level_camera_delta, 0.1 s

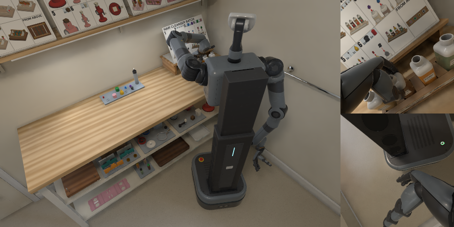R 605 1430 804, 46 46 -76, -54 82 17, 96, tips 17 -13 122, 29 106 123, 6 107 125, -18 107 121. L 167 927 1537, 2 100 1, 57 0 -82, 40, tips 16 -18 123, 26 -74 125, 6 -74 125, -14 -43 56. Base. Camera 1896, -5 70 71, 100 8 0

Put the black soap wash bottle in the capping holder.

R500500500t500500500 L500500500500500500502t500502500i500498500m500498500r500500500 B500500500
